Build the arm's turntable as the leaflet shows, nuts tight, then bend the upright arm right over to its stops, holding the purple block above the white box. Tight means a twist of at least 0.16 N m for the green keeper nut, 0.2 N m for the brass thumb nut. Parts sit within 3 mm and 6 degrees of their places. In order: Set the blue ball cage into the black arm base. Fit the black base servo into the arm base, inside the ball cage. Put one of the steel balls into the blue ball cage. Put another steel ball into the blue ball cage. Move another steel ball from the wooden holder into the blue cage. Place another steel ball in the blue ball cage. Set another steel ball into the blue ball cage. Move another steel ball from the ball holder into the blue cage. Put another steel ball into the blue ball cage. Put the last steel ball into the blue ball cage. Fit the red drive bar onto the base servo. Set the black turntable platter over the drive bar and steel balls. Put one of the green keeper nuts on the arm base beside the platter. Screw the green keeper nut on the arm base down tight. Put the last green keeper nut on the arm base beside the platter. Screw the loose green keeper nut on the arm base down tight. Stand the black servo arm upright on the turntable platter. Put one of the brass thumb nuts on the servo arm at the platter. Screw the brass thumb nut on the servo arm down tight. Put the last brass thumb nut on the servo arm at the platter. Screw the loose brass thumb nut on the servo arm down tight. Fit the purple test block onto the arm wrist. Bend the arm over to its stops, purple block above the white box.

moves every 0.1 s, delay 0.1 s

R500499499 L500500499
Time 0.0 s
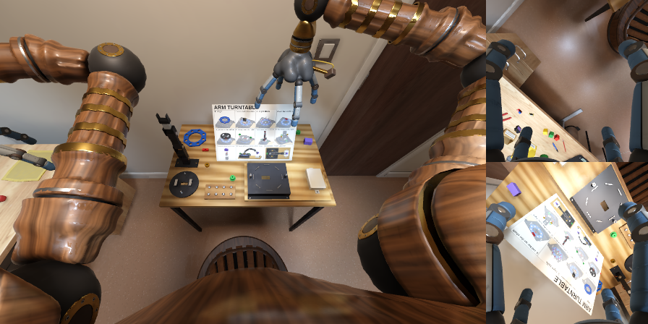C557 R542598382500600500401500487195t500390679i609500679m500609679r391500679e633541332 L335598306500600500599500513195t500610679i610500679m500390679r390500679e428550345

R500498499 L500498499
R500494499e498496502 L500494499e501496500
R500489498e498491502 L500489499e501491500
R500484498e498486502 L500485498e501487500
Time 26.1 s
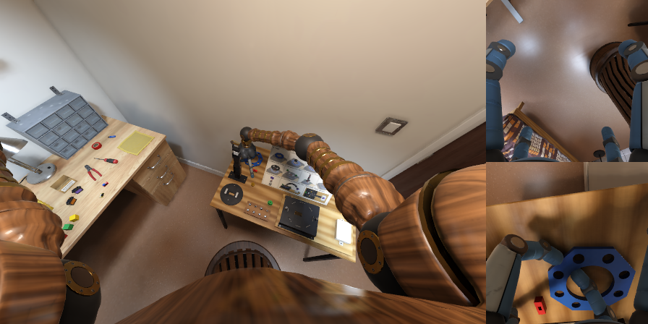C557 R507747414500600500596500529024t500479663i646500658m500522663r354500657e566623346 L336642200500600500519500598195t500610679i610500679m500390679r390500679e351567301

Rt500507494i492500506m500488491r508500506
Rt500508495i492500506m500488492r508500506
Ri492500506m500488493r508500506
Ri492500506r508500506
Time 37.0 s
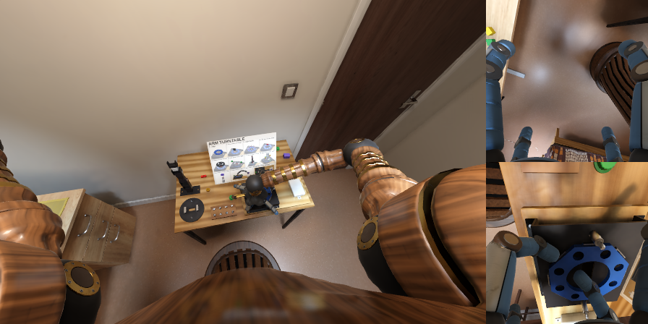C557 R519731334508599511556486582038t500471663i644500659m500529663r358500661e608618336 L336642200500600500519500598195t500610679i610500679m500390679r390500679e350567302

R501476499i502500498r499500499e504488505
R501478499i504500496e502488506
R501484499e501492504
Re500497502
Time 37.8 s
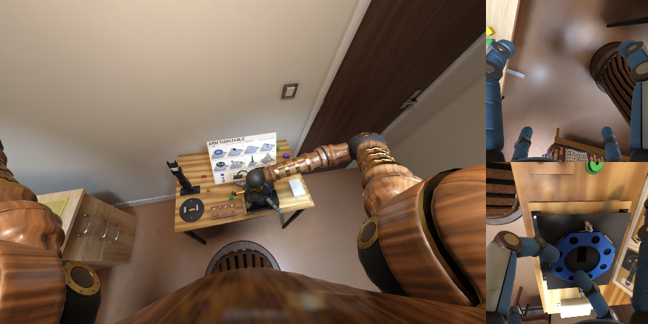C557 R520720335508599511556486582038t500471663i642500661m500529663r356500660e611613338 L336642200500600500519500598195t500610679i610500679m500390679r390500679e350567302

B499505511
B496512524
Ri503500497 B494518538
B492524549
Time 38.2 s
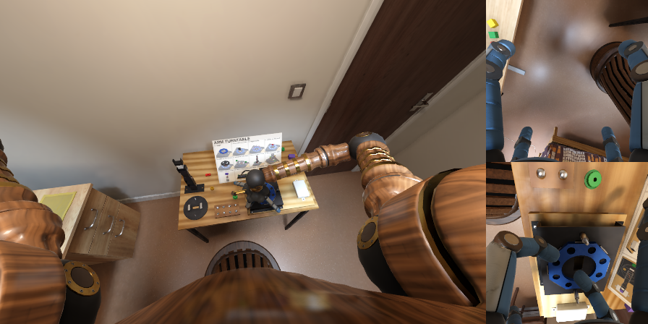C557 R519720334507599511556487582038t500471663i641500662m500529663r356500660e609613337 L335641200500600500519500598195t500610679i610500679m500390679r390500679e349567301

Ri503500497 B491529559
Ri503500497 B489533567
Ri503500497 B488534572
Ri506500494 B488534573
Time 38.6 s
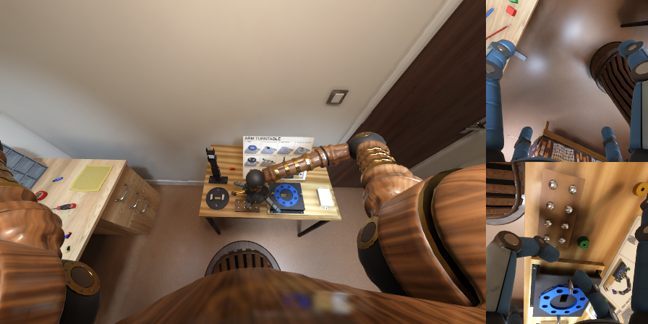C557 R520720334508599511556487582038t500471663i639500663m500529663r356500660e616613335 L336642200500600500519500598195t500610679i610500679m500390679r390500679e355567306

B488533571
B489531567
B490528559
B492524549
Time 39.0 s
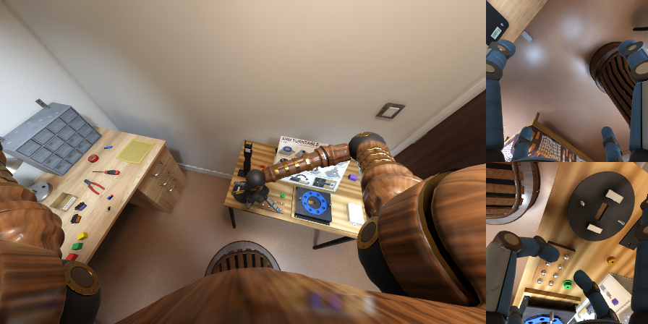C557 R520720335508599511556486581038t500471663i640500663m500529663r356500660e616613336 L336642200501600501519499598195t500610679i610500679m500390679r390500679e354567306

B494518537
B497511524
B499504511
hold
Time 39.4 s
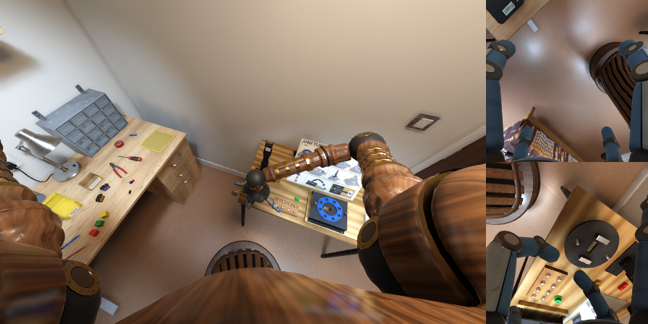C557 R521720335508599511556486581038t500471663i640500663m500529663r356500660e612613338 L337642201501600501519499598195t500610679i610500679m500390679r390500679e352567303

hold
hold
hold
hold
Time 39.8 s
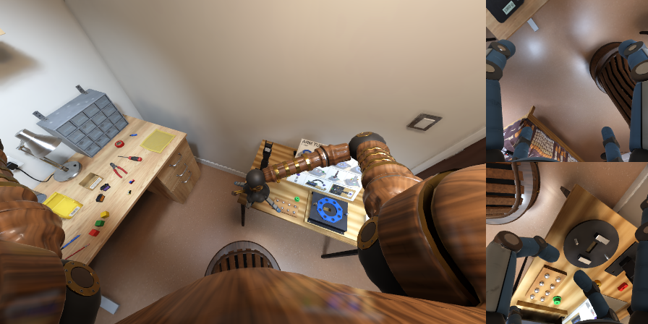C557 R519720334508599511556486582038t500471663i640500663m500529663r356500660e610613337 L335641200500600500519500598195t500610679i610500679m500390679r390500679e350567301

hold
hold
hold
Ri505500496
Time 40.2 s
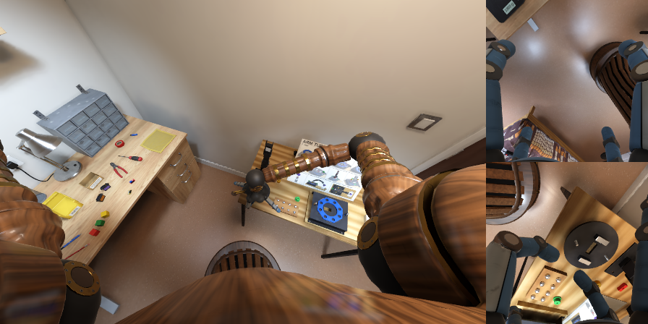C557 R520720335508599511556486582038t500471663i640500663m500529663r356500660e611613338 L336642201500600500519500598195t500610679i610500679m500390679r390500679e351567302

Rt500490507i500500499m500510507r502500501
Rt500469517i489500508m500535518r513500510
Rt500441518i479500513m500556518r521500514
Rt500437508i476500512m500566508r525500513
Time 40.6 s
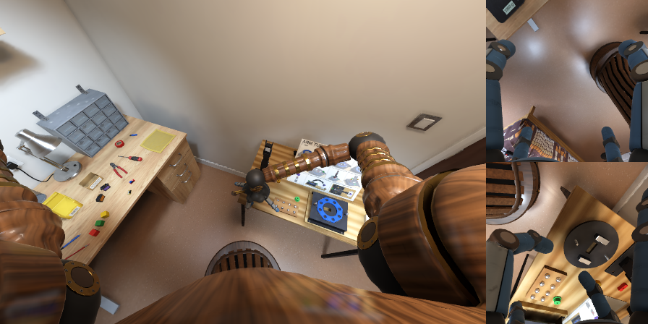C557 R520720335508599511556486582081t500450676i631500669m500550677r367500668e611613338 L336642200500600500519500598195t500610679i610500679m500390679r390500679e350567302

Ri484500506m500547499
Rt500476496i491500502m500526496r511500503
Rm500510497r503500500
hold
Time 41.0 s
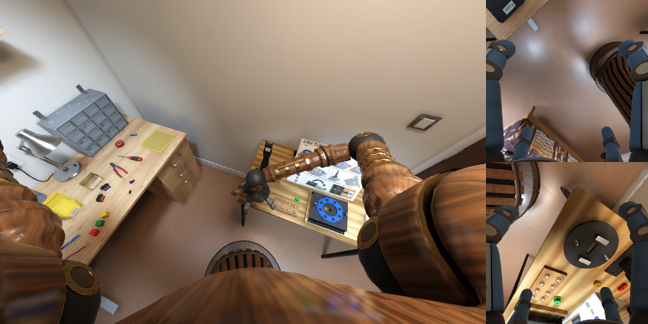C557 R520720335508599511556486582195t500391679i610500679m500608680r390500679e611613338 L336642200500600500519500598195t500610679i610500679m500390679r390500679e350567302

Rt500503499i501500498m500501498r499500498
Rt500520506i486500504m500484505r514500504
Rt500525507i484500505m500484505r516500505
Rt500525506i484500504m500484504r516500504
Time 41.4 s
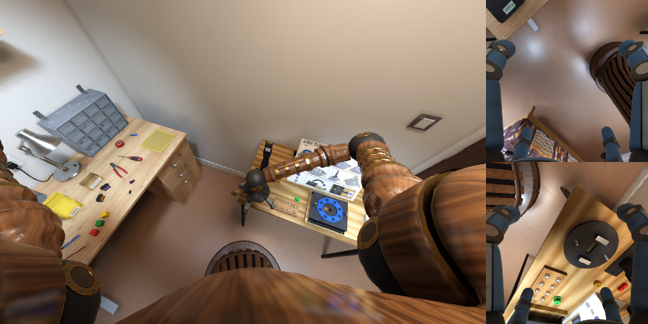C557 R520720335508599511556486582180t500403682i604500681m500602681r397500681e611613338 L336642200500600500519500598195t500610679i610500679m500390679r390500679e350567302

Rt500526503i483500503m500483503r517500503
Rt500531499i483500503m500483503r517500503
Rt500533496i483500502m500483502r517500502
Rt500532493i483500501m500483501r517500501
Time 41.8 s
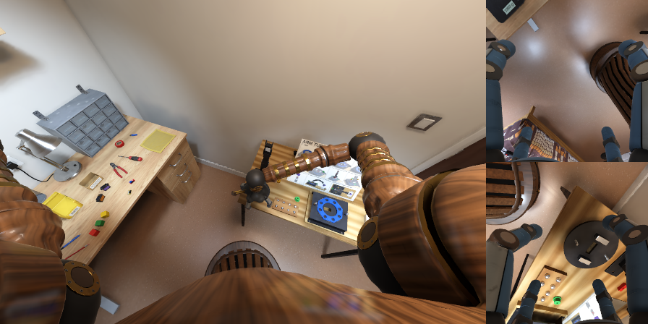C557 R520720335508599511556486582114t500446685i580500685m500579686r420500685e611613338 L336642200500600500519500598195t500610679i610500679m500390679r390500679e350567302

Rt500531489i483500500m500483500r517500500
Rt500529486i483500499m500483499r517500499
Rt500524488i484500499m500484499r516500499
Rt500519491i484500498m500484498r516500498
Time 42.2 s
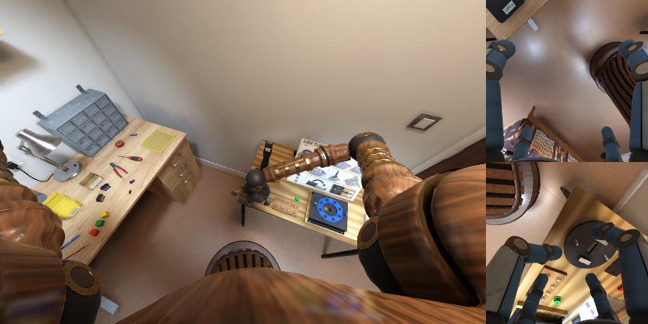C557 R520720335508599511556486582061t500480672i562500685m500560685r439500685e611613338 L336642200500600500519500598195t500610679i610500679m500390679r390500679e350567302

Rt500516492i484500497m500484497r516500497
R500498499t500516492i485500497m500484497r515500497
R498490502500502500500t500515491i487500498m500484496r513500498
R496481507500506500500t500517483i488500498m500485495r512500498
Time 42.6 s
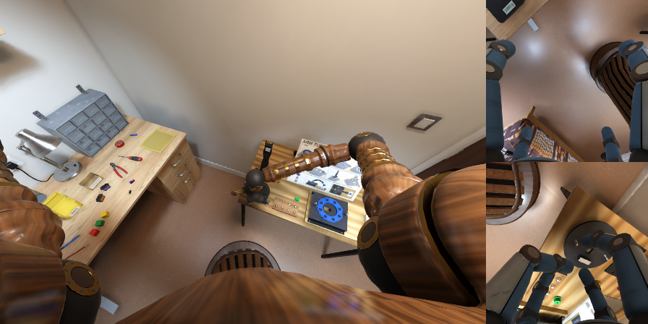C557 R519718335508599511557486581014t500505660i541500682m500539682r459500682e611613338 L336642200500600500519500598195t500610679i610500679m500390679r390500679e350567302

R488477519501514499500t500518482i488500498m500485495r512500498e489499507
R480476531502521498500t500516483i490500498m500485494r510500498e478504510
R474479541502525497500t500515481m500486493e469508511
R473484547503527497500t500511484i497500499m500486493r503500499e464509512
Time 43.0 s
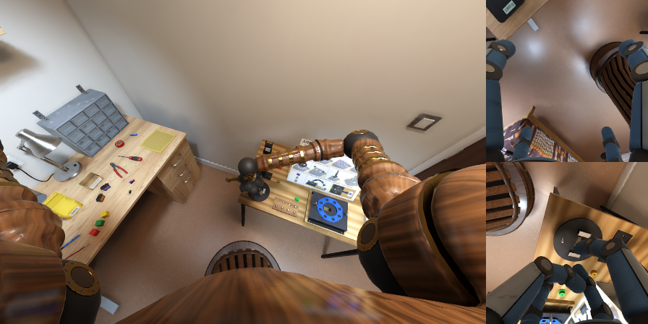C557 R511709348513599510577483561000t500527637i529500680m500520675r472500680e603614341 L336642201500600500519500598195t500610679i610500679m500390679r390500679e350567302

R476488551503524496500t500507487m500487492e461504514
R480490554503519495500t500503492m500487492e460499515
R484492557503515495500t500501494m500487491e459493516
R487494558503512495500t500501496m500488491e459490516
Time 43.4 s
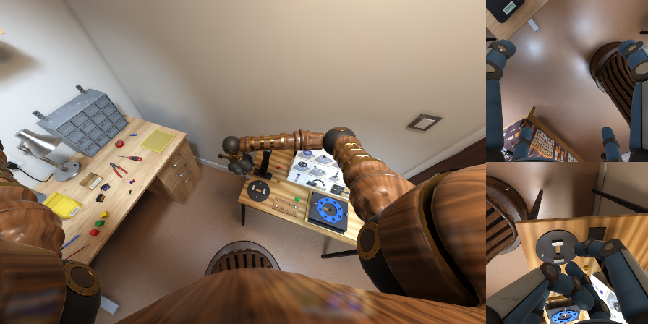C557 R502704371524597507591475534000t500533623i528500679m500507666r473500679e586614348 L336642200500600500519500598195t500610679i610500679m500390679r390500679e351567301

R490494558502508494500m500488491e459489514
R495496556502506494500m500489490e460487513
R503498550502505495500t500501500m500489490e468488510
R512501544502503495500m500489490e476491506
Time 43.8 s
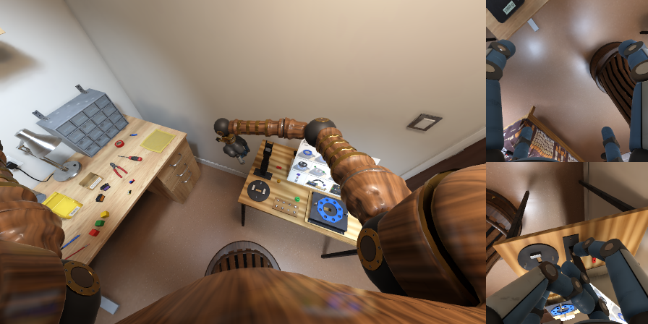C557 R500703393532595505592468523000t500533621i528500679m500501660r473500679e573610352 L336642200500600500519500598195t500610679i610500679m500390679r390500679e351567301

R522503538503503496500m500489490e487494503
R530505534503503496500m500490490e495497501
R540507530502503496500m500490491e503499500
R546509525502503497500t500501500m500491492e510500500
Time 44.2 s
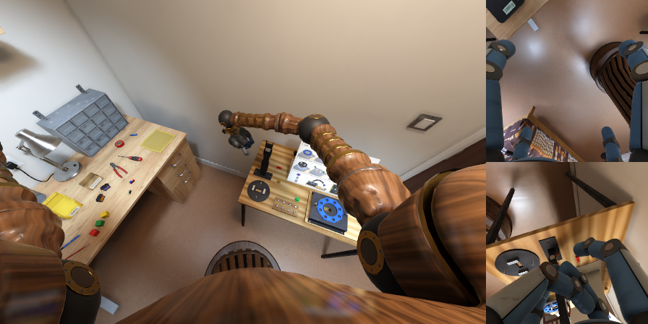C557 R512705411540592503590460517000t500533620i528500679m500498655r473500679e567607354 L336642200500600500519500598195t500610679i610500679m500390679r390500679e351567301

R552510521502502497500t500501499e518501498
R556512518502502497500e521503496
R559513514501502498500t500502500m500491493e524504495
R559512510501502498500t500502501e526504494
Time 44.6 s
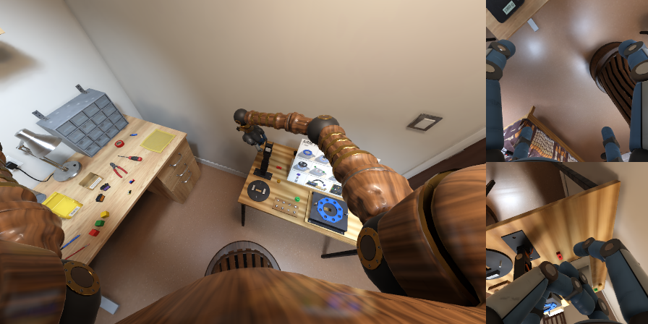C557 R536711419543590503589457513000t500532619i528500679m500497654r473500679e578608352 L336642200500600500519500598195t500610679i610500679m500390679r390500679e350567301

R560512508502502498500t500502502e527504493
R560513507501502498500e525504492
R561513506501502498500e523504492
R560513506501502498500e522504491
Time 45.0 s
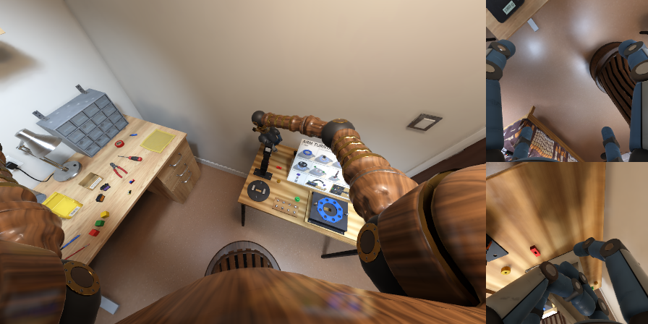C557 R562717423546589503588454509000t500533620i528500679m500497654r473500679e590609348 L336641200500600500519500598195t500610679i610500679m500390679r390500679e350567301

R560512506501502498500t500501500e519504491
R559512506501502498500e516505491
R557512505501502499500e514505492
R552512504501502499500t500501501e510505493
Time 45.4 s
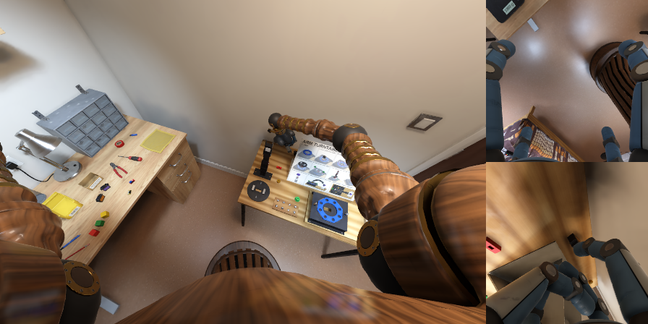C557 R584722426548588502587452506000t500533619i528500679m500496654r473500679e597610345 L336642200500600500519500598195t500610679i610500679m500390679r390500679e350567301

R540509503t500502502m500491493e505504496
R526505502501500499500t500502503
R514502501501500499500
hold
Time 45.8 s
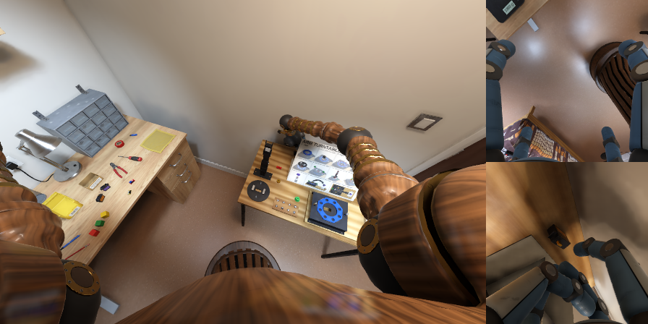C557 R599725427549587502587451505000t500533619i528500679m500496654r473500679e601612343 L335642200500600500519500598195t500610679i610500679m500390679r390500679e350567301

hold
Rt500501501
Rt500501500m500491493
hold
Rt500501502
R500499499m500491493
Rt500501503
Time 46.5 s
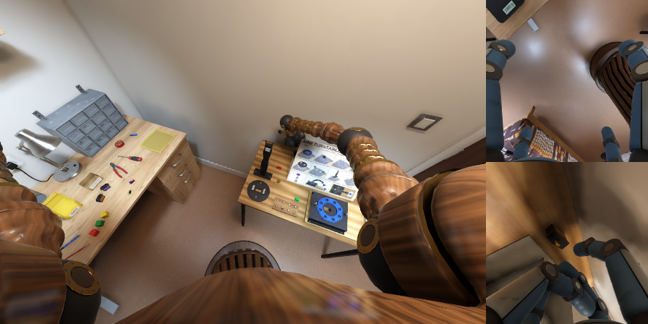C557 R600725427550587502587450505000t500533618i528500679m500496654r473500679e601612342 L336642200500600500519500598195t500610679i610500679m500390679r390500679e350567301

hold
hold
R501506499
R501514498t500501501
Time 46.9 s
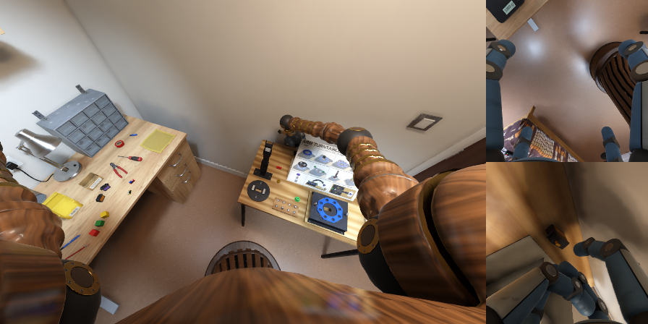C557 R600726427550587502587450504000t500533619i528500679m500496654r473500679e601612343 L336642200500600500519500598195t500610679i610500679m500390679r390500679e350567301

R501520498
R501521499
R500518499m500491493
R501511499t500502502m500491492
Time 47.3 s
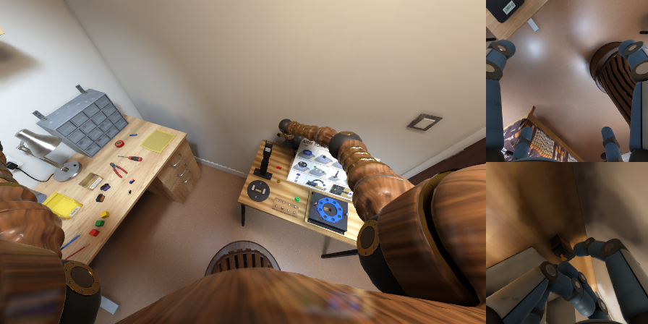C557 R600734427550587502587450504000t500532618i528500679m500495653r473500679e596617342 L336642200500600500519500598195t500610679i610500679m500390679r390500679e350567301

R500505498501500500500t500502503
Rt500502504
hold
hold
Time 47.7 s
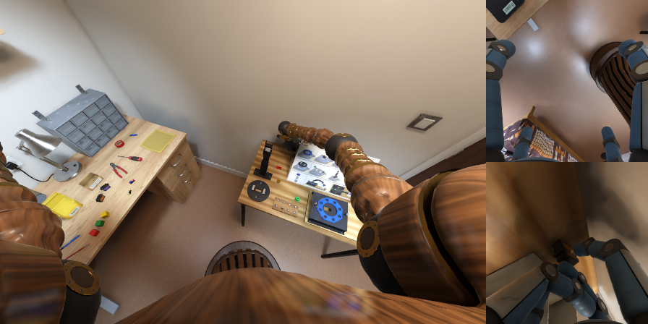C557 R600737427550587502587450504000t500533618i528500679m500495653r473500679e593619342 L336642200500600500519500598195t500610679i610500679m500390679r390500679e350567301

Rt500501501i493500500m500491493r507500500
hold
Ri493500500r507500500
Rt500501502i493500499r508500499
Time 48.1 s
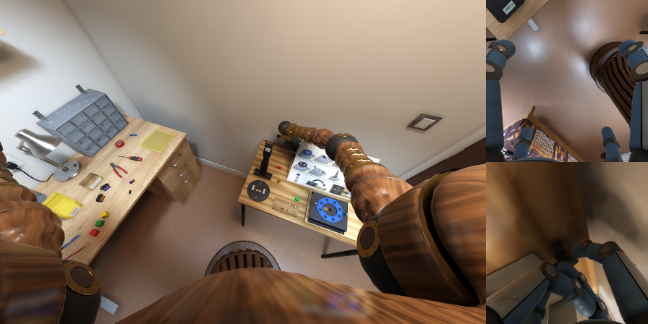C557 R600737427550587502587450504000t500533618i521500679m500495653r479500679e593619342 L336642200500600500519500598195t500610679i610500679m500390679r390500679e350567301

Rt500501503i492500498r508500498
Ri491500498r510500497
Rt500501504i491500497r510500496
Ri490500497r511500496
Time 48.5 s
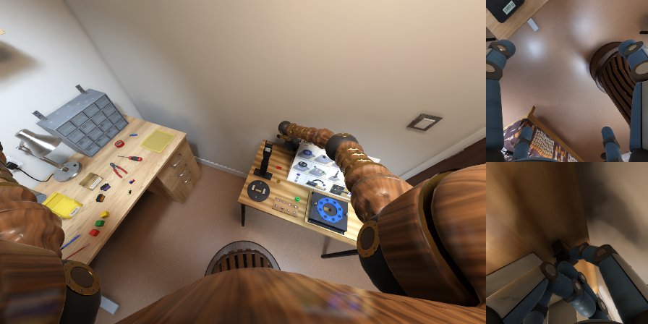C557 R600736427550587502587450504000t500533618i518500680m500495653r483500680e593619342 L336642200500600500519500598195t500610679i610500679m500390679r390500679e350567301

Ri489500495r511500495
Rt500501501
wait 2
R501494499
R499488498
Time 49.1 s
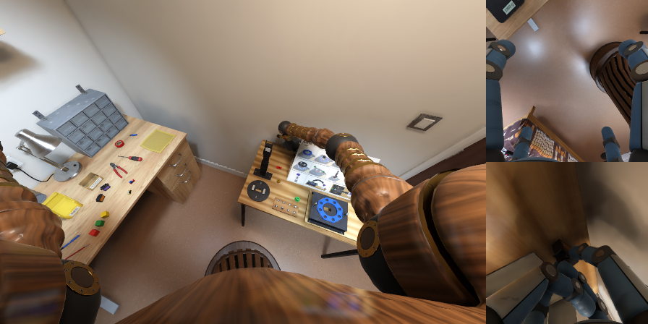C557 R600736427550587502587450504000t500533618i518500680m500495653r483500680e594618342 L336642200500600500519500598195t500610679i610500679m500390679r390500679e350567301

R490486496e504491504
R478487493501501500500e499492505
R463489489501502500500e493497505
R453491486501502500500e487500505
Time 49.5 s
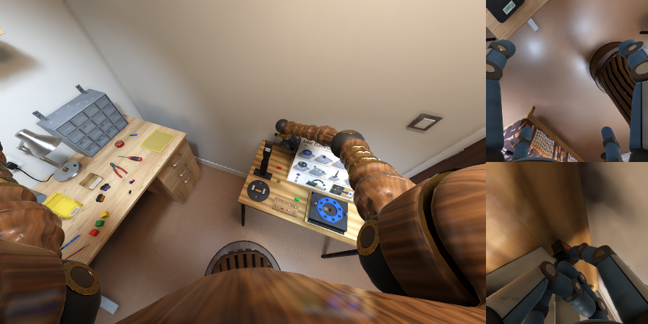C557 R590730425550587503587450502000t500532618i518500680m500494653r483500680e596615343 L335641200500600500519500598195t500610679i610500679m500390679r390500679e350567301

R453491484e486500505
R459487484500501500500e489498505
R468478483e499493504
R477468482e508487504
